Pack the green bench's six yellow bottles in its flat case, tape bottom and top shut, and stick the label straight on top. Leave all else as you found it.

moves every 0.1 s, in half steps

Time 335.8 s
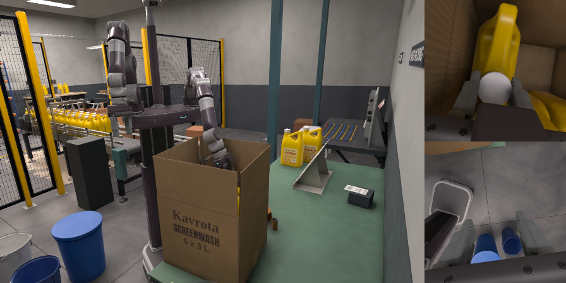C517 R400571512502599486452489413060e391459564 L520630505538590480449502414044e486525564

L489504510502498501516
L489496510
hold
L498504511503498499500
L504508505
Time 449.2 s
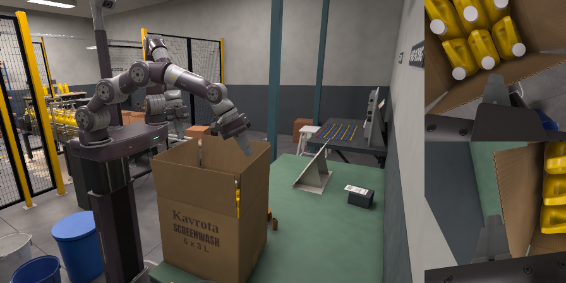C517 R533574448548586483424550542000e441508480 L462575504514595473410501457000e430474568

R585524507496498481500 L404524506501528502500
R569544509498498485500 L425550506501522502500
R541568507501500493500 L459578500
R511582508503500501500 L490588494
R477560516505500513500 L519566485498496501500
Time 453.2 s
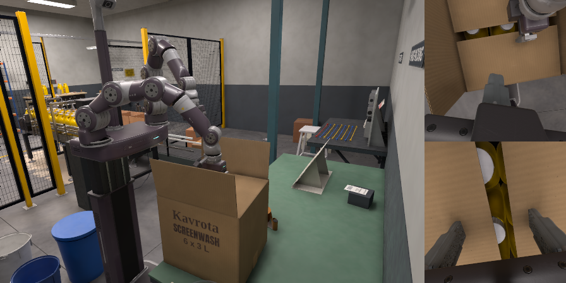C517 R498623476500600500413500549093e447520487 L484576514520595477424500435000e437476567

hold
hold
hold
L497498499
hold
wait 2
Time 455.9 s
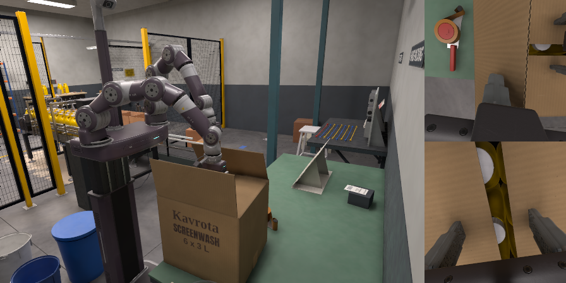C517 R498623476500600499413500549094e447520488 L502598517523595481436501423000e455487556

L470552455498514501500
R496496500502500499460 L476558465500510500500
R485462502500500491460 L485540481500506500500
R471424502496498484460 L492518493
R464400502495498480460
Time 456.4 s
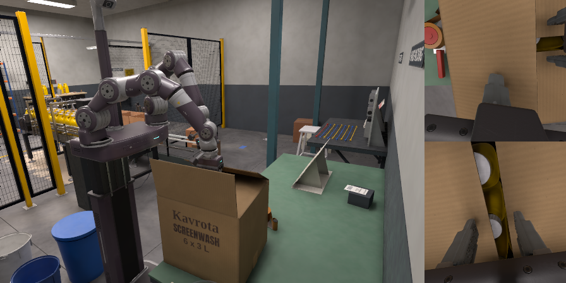C517 R496616477506600499413506549054e442511488 L498608510522595479430500429000e458494549

R463396503496500481460
R464396497497500486460
R467396491498500492482
R468396484
R465398478498500501500
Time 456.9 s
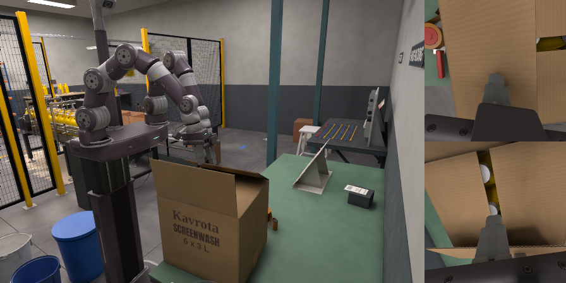C517 R487589475517598496414517549000e424489490 L498608510522595479430500429000e458494549

R457410465
R447428447497500502500
R439456429495502503500
R435480417
R435496413496502505500
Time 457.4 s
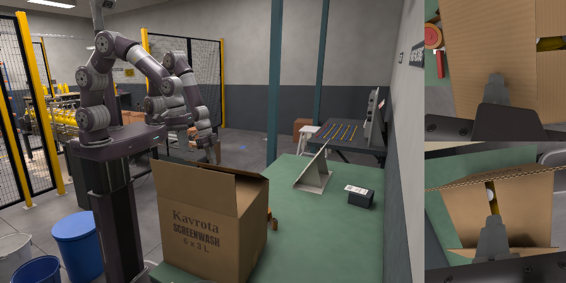C517 R473574461516598494414517549000e409480487 L498608510522595479430500429000e458494549

R435502413495500503500
R437514416495500503500
R443530424495502503500
R464560452
R487584485
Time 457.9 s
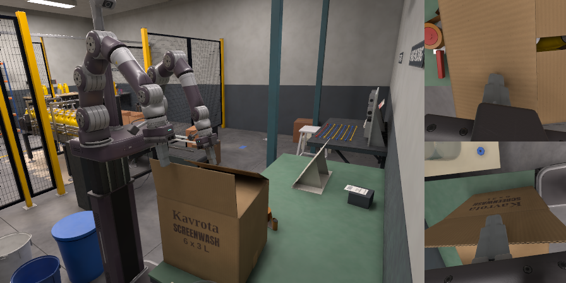C517 R459582442514599491414517549000e407481479 L498608510522595479430501429000e458494549

R509576520
R522550543499498498500
R530522557501498497500
R534506564503500496500
R535500565503500496500
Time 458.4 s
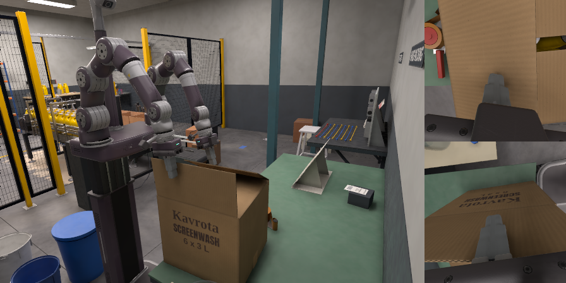C517 R464594452515599491414517549000e414486481 L498608510522595479430500429000e458494549

R534502564
R533512562503498498500
R534520561505498497500
R531532558
R528542553503500498500
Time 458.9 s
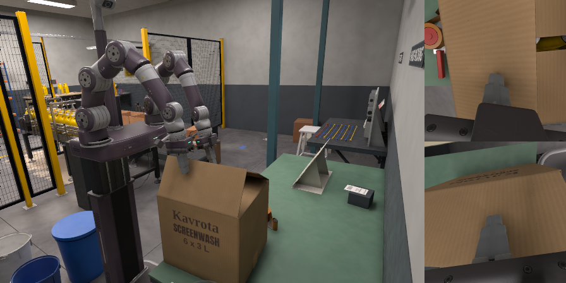C517 R473598467516599493414517548000e420489487 L498608510522595479430501429000e458494549

R524552546503500498500
R519558538503500498500 L497504502
R509562525 L496526500
R502566512 L495552498501502502500
R497568499 L499566503501500502500
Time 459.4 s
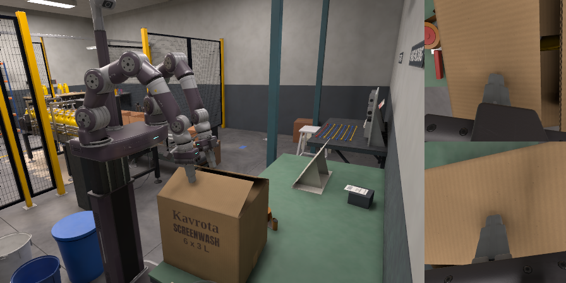C517 R478612476517598495414517549000e430498488 L497612509522595479430500429000e460497546

R490558487 L505558513
R481506470 L516508532500492500500
R470450455498500501500 L524452551500486500500
R465418451496500500500 L524418560500484500500
R463412454 L520412560502484499500
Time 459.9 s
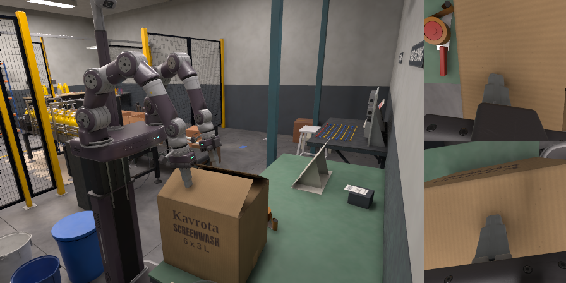C517 R473610468517598495414517549000e426496485 L501610517523595480435499424000e461494551

R460412458497500502500 L516412557502484499500
R461410463 L513412555500486500500
R458410466497500504500 L507410553501486502500
R459416472 L503416551503488501500
R472446483497500502500 L499446535502492499500
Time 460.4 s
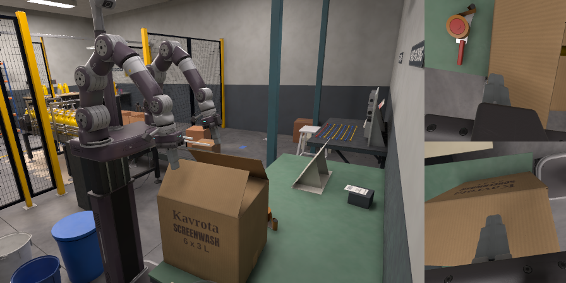C517 R464588459516598493414517548000e410482485 L504587530525595483445500417000e450481566

R487478493 L500478516
hold
R501498497
hold
hold
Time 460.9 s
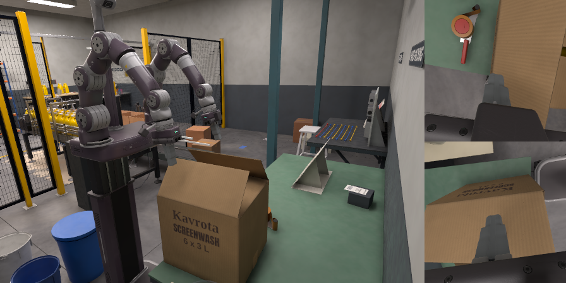C517 R463585458515599492414517548000e408481486 L505585531526595484446500416000e449479567

hold
hold
R496498500
hold
L498498501
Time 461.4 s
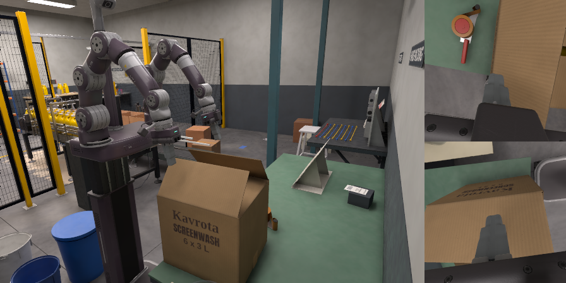C517 R462585458515599492414517548000e407481486 L504585532526595484446500416000e449479567

hold
R505492520501486502540 L492478509500498500500
R516482553499460507540 L484440521499496498500
R524474579499440510540 L477412532498496497500
R523472590499434510528 L473404538498496497500
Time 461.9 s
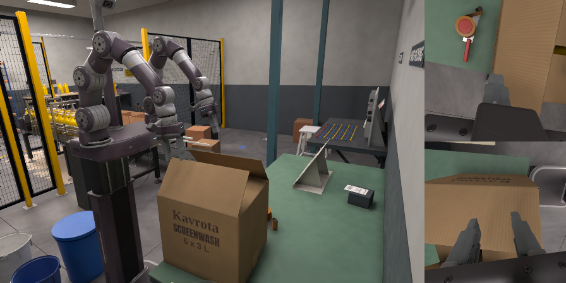C517 R465582467512599495404513526046e408480489 L502575535527595483448500415000e440475573

R522472591499432510500e505500518 L473402538499494498500e433462545
R516472590499432510500 L475404533499494498500
R512472587500432509500 L481426522
R508474587501432511500 L489464513
R504472589501432511500
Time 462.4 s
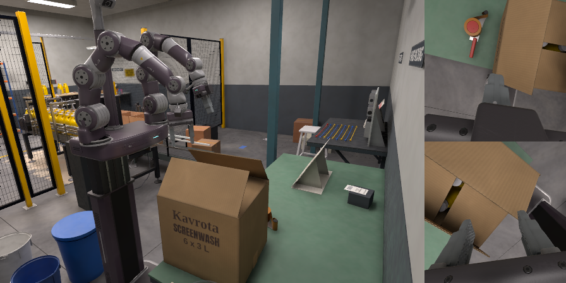C517 R469575490505600498406504466064e409479498 L497555542530594483450500413000e426469582

R500472590501432511500
R496478571502446508500
R496490537502472503500
R496496509503492501500
hold
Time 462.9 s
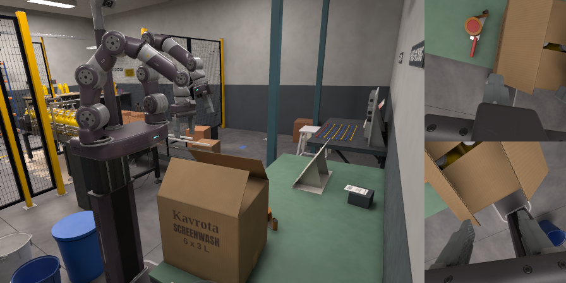C517 R469571505500600499425499434064e410478503 L497555542529594483450500413000e426469582

L496498497
B502503502
R498500501 B507511509
B515522518
B522533528
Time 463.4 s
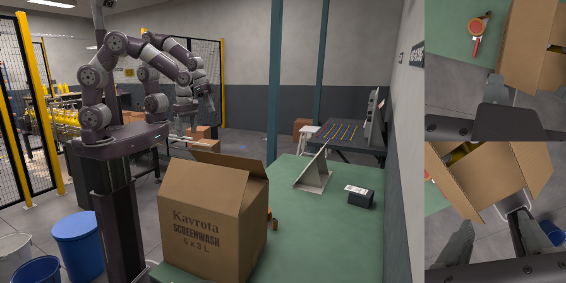C517 R473570508500600501426501432064e416478506 L500554546530594485453501412000e430469585

B527542535
B531550541
B534553543
B534553544
B532550542
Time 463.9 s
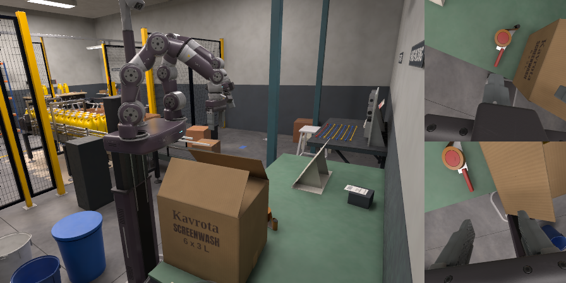C517 R507571537500600500437500422064e448478525 L528555579532594489466500406000e450469606

B528545537
B523537530
B516526521
B509513511
hold
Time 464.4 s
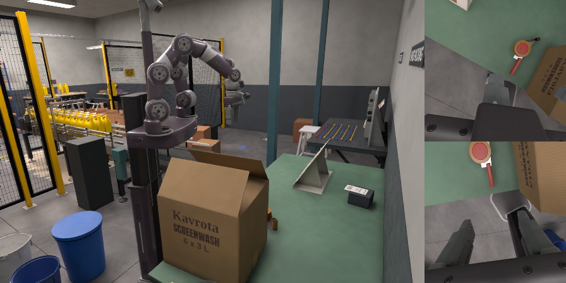C517 R525571560499600500445499417064e466478541 L542555603532594491475500403000e461469622

hold
hold
hold
hold
hold
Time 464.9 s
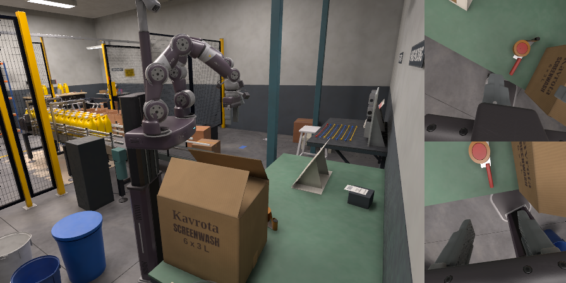C517 R524571558500600500445500417064e467478541 L541555601533594492475500403000e462469621

hold
hold
hold
hold
R498500500 L498500500
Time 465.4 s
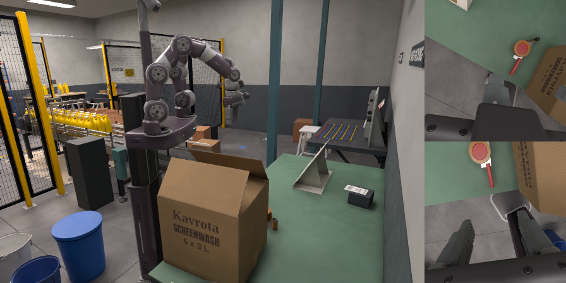C517 R524571558500600500445500417064e467478541 L541555601533594492475500403000e462469622

R498508500e500510500 L498508500e500510500
R498522500e500524500 L498522500e500524500
R498538499e500538500 L498536499e500538500
R498548499e504546501 L498548499e504544499
R498552499e504546501 L498552499e504546499
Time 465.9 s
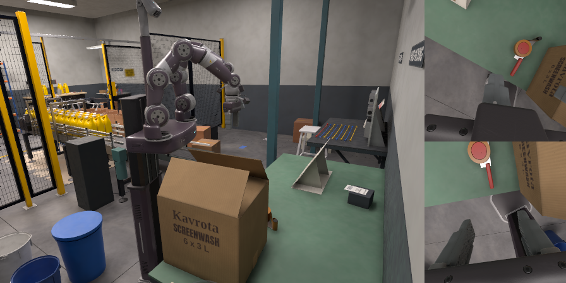C517 R524578558500600500445500417064e467485541 L541562602533594492475500403000e462476621

R500548500e502546501 L498548500e504544499
R500542500e500544500 L498542500e500542500
R498540500e500542500 L498540500e500542500
R496540499e500542500 L498540499e500542500
R498540499e500542500 L498540499e500542500
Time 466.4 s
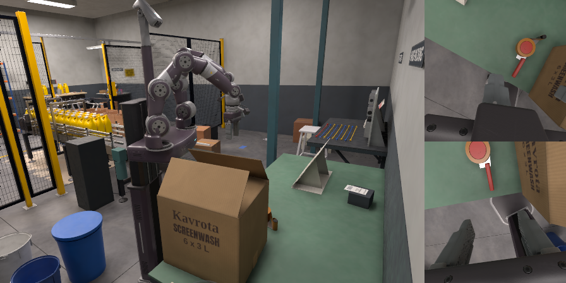C517 R524591558500600500445500417064e468497541 L541575602533594492475500403000e462487621

R498540499e500542500 L498540499e500542500
R498534500e498540499 L498532499e496542501
R498520500e493532498 L498520499e494536501
hold
hold
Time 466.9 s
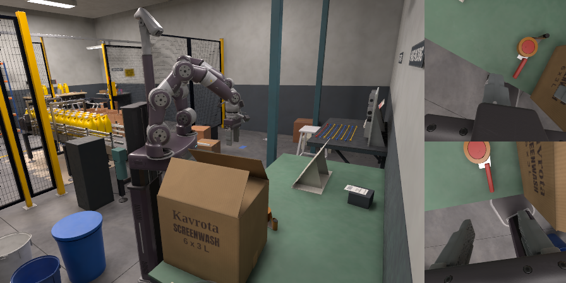C517 R524598558500600500445500417064e467505541 L541582602533594492475500403000e461496622

L498498500
hold
hold
R505544497
R514586497
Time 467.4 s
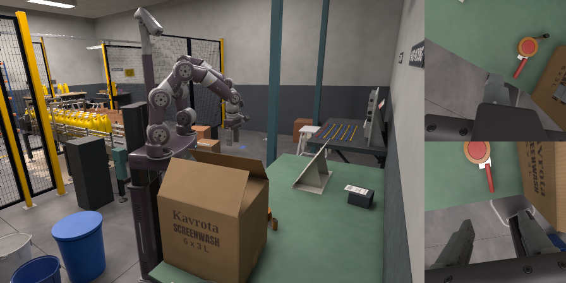C517 R525601558500600500445500417064e469506541 L541582602533594492475500403000e462496622

R517608496
R519608495
R519606495
R517606496
R517606496
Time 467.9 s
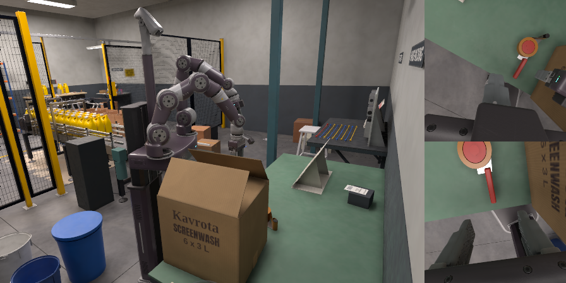C517 R530629557499600500445499417064e485520545 L541582602533594492475500403000e461496622

R517606494
R519606493
R519608493
R519606495
R517606496
